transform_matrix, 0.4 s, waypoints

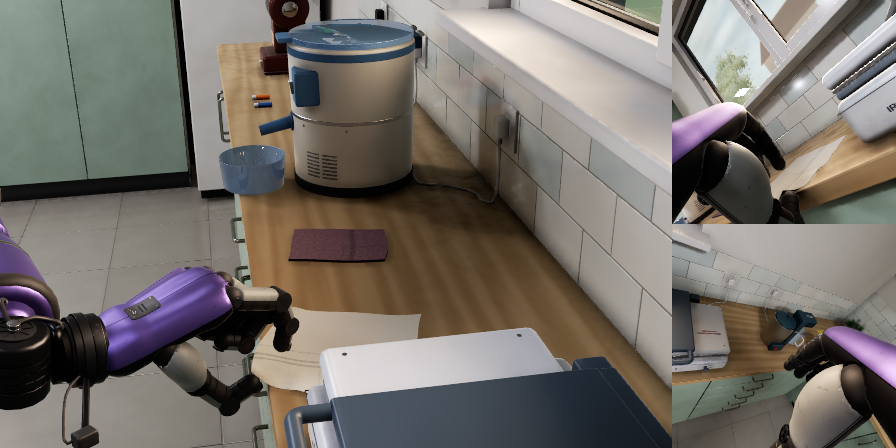R 657 93 1326, 0 0 -100, 100 0 0, 168, tips 26 -19 216, 37 182 218, 7 183 219, -22 184 213, -49 181 180. L 429 685 899, 27 65 -71, -27 -65 -71, 23, tips 29 -47 196, 29 -116 198, 11 -76 130, -17 -71 116, -37 -68 104. Camera 1119 -78 1556, -55 73 -40, 81 59 -3
right matrix: 0.000 1.000 0.001 0.657 1.000 0.000 0.000 0.093 0.000 0.001 -1.000 1.326; gripper: 0.168; thumb: 0.026 -0.019 0.216; index: 0.037 0.182 0.218; middle: 0.007 0.183 0.219; ring: -0.022 0.184 0.213; little: -0.049 0.181 0.180
left matrix: 0.924 -0.272 0.269 0.429 -0.383 -0.653 0.654 0.685 -0.002 -0.707 -0.707 0.899; gripper: 0.023; thumb: 0.029 -0.047 0.196; index: 0.029 -0.116 0.198; middle: 0.011 -0.076 0.130; ring: -0.017 -0.071 0.116; little: -0.037 -0.068 0.104

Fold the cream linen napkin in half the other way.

left gripper: 0.012; thumb: 0.029 -0.055 0.196; index: 0.030 -0.108 0.198; little: -0.036 -0.068 0.105
